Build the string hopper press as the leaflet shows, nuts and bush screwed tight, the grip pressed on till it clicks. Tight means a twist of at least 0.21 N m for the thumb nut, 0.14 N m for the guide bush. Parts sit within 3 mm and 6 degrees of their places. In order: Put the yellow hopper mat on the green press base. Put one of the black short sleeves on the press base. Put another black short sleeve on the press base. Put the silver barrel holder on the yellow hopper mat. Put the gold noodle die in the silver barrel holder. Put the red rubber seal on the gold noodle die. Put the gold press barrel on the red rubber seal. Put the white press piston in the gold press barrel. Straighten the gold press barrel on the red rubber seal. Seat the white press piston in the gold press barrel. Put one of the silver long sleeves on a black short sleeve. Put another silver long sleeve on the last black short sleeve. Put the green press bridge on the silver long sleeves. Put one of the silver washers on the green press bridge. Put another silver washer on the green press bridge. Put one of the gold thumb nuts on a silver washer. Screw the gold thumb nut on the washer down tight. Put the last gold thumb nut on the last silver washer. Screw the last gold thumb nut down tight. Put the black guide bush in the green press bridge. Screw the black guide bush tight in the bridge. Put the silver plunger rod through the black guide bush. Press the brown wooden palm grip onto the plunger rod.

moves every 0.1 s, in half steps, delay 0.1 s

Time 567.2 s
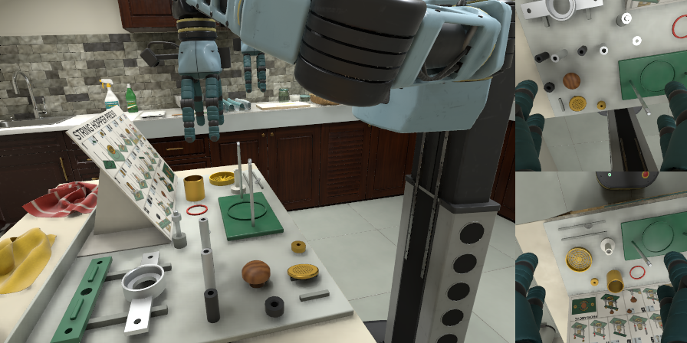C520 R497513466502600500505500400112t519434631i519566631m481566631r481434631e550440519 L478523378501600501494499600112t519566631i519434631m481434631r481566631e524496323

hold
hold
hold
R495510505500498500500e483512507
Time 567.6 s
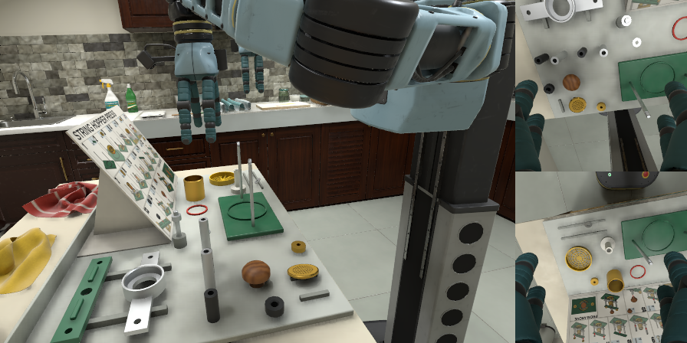C520 R496514466502600500505500400112t519434631i519566631m481566631r481434631e550440519 L477524378501600501494499600112t519566631i519434631m481434631r481566631e523496323

R480526512500496500500t500501500i500499500m500499500r500501500e468526517
R462548521500494500500t500505502i500492503m500492503r500508503e447544527
R448564529500492500500t500502500i500498500m500498500r500502500e438558532
R441574535501490502500t500506502i500491503m500491503r500509503e437568534
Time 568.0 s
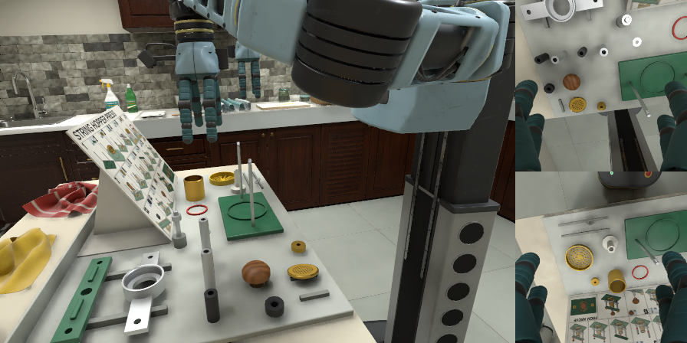C520 R492519468503600501507500400110t519437632i519562632m481562632r481438632e545444521 L477524377501600501494499600112t519566631i519434631m481434631r481566631e523496323

R440580538501490502500t500500499i500501499m500501499r500499499
R442580537499490502500t500506501i500491502m500491502r500509502e450552514
R441580535501490502500t500499499i500503498m500503498r500497498
R441578533501490502500t500506502i500491502m500491502r500509502
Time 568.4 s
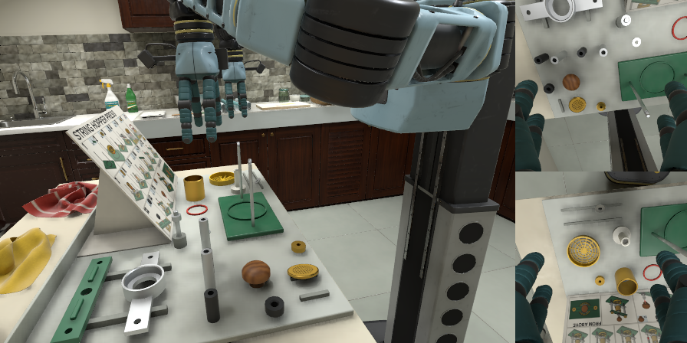C520 R481534474503600500514500401100t519441632i519557633m481557633r481443633e534456526 L477524378501600501494499600112t519566631i519434631m481434631r481566631e523496323

R439580534501490502500t500498499i500504498m500504498r500496498
R443580533499490504500t500504500i500495501m500495501r500505501
R449584531499490504500t500498498i500504498m500504498r500496498
R461588523t500505501i500491501m500491501r500509501e459544489
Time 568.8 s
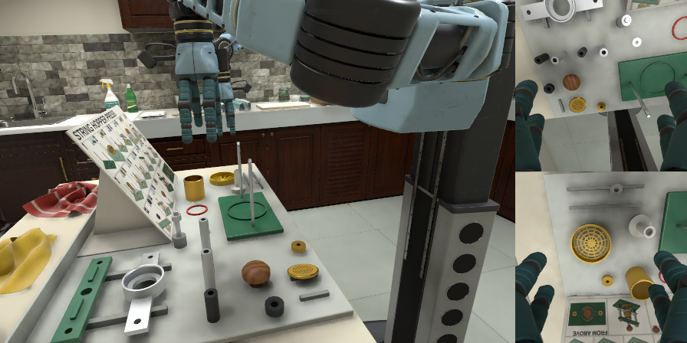C520 R471546479503600500519500402097t519443632i519556633m481556633r481444633e528460524 L477524378501600501494499600112t519566631i519434631m481434631r481566631e524496323

R471590516501496502500t500497499i500505498m500505498r500495498
R486586508t500504500i500496500m500496500r500504500
R495578504t500497499i500504499m500504499r500496499
R502562499t500498499i500503499m500503499r500497499
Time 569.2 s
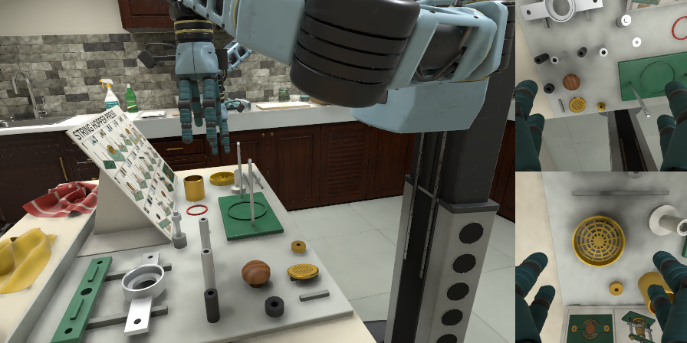C520 R466563482503600501521500402095t519444632i519555632m481555632r481445632e520468521 L477524378501600501494499600112t519566631i519434631m481434631r481566631e523496323

R504544499
R504524499
hold
hold
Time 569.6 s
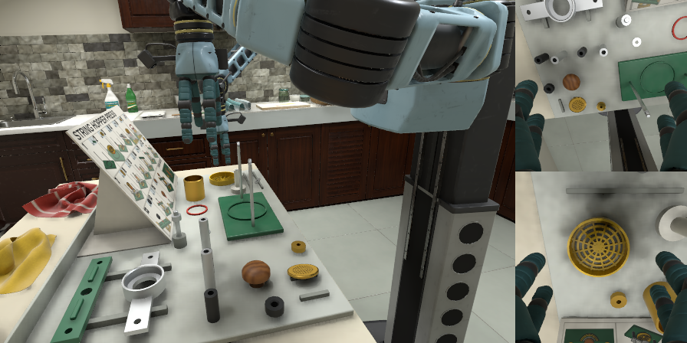C520 R467568482502600501521500402101t519441631i519558632m481558632r481442632e519470520 L477524378501600501494499600112t519566631i519434631m481434631r481566631e523496323

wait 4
R504498499
hold
hold
hold
R507482502
R510464506
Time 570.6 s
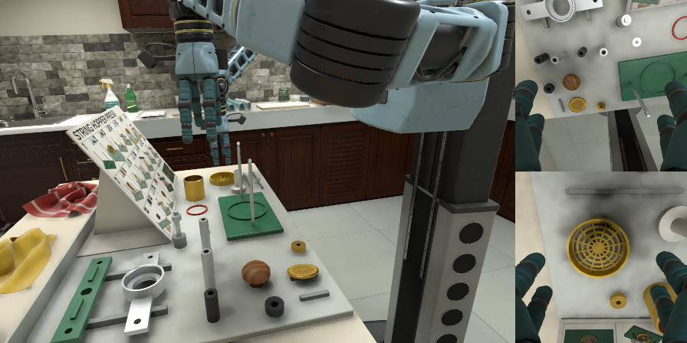C520 R467568482502600501521500402101t519441631i519559632m481559632r481441632e519470520 L477524378501600501494499600112t519566631i519434631m481434631r481566631e523496323

R516440512e529482523
R523426514
R528416519
R536414523
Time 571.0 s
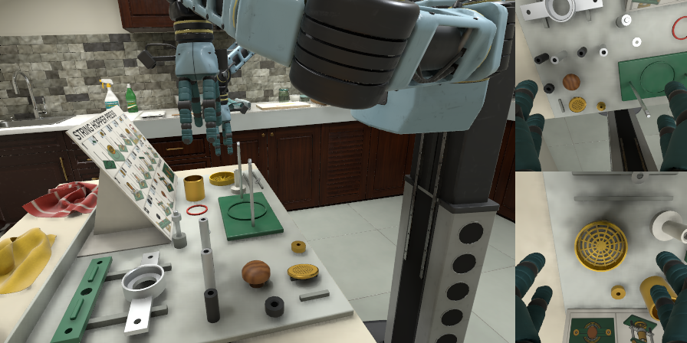C520 R470557484501600500521500402101t519441631i519559632m481559632r481441632e525466525 L477524378501600501494499600112t519566631i519434631m481434631r481566631e523496323

R539416527
R542418530 L502500499
R541426528e552490537
R537436527
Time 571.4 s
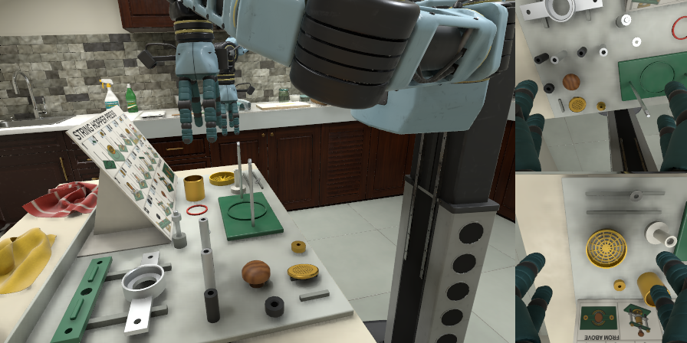C520 R475545488501600500521500402101t519441631i519559632m481559632r481441632e533462530 L477524378501600501494499600112t519566631i519434631m481434631r481566631e523496323

R528450519
R520466513
R512480507
hold
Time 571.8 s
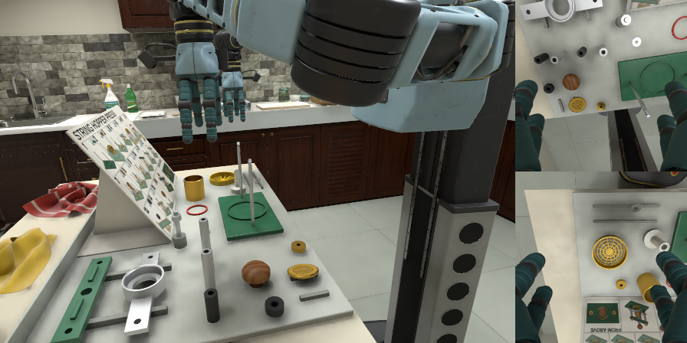C520 R480537492502600500521500402101t519441631i519559632m481559632r481441632e540462535 L477524378501600501494499600112t519566631i519434631m481434631r481566631e523496323

hold
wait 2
R501498504
R500494515501504502500
R496490530500508506500
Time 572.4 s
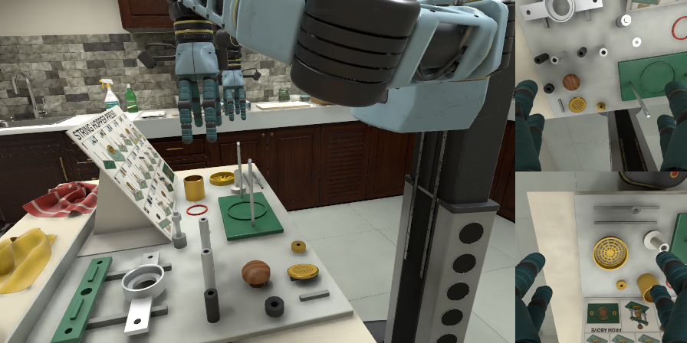C520 R480536492502600501521500402101t519441631i519559632m481559632r481441632e541462536 L477524378501600501494499600112t519566631i519434631m481434631r481566631e523496323

R495484547496514509500e532506518
R493482562493518512500
R494482574492522515500e552516531
R496486582490524515500e557526534
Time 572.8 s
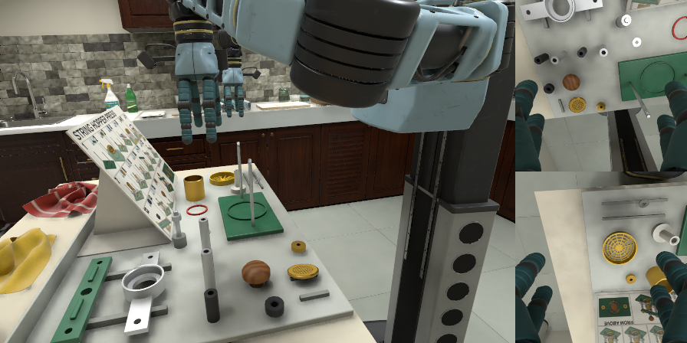C520 R478534499498600499515499401101t519441631i519559632m481559632r481441632e546463539 L477524378501600501494499600112t519566631i519434631m481434631r481566631e523496323

R497492584486524516500e562536535
R499502579482524516500
R501514568477522515500e554568537
R504532551476520511500e542580532
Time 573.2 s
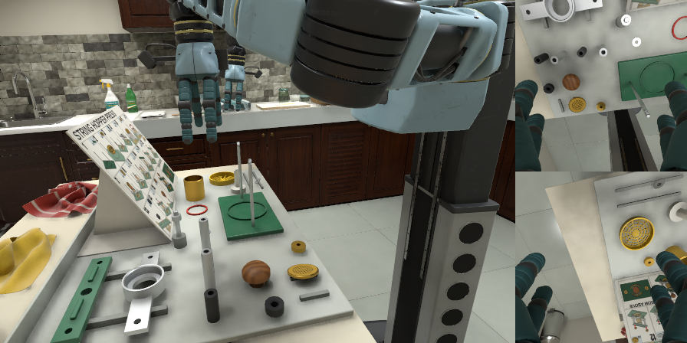C520 R477532513488599491501491400101t519441631i519559632m481559632r481441632e557470546 L477524378501600501494499600112t519566631i519434631m481434631r481566631e523496323

R502550529474518505500e524590526
R502566501474514497500e504604520
R498578471476506490500
R493582440481498485500e454614500
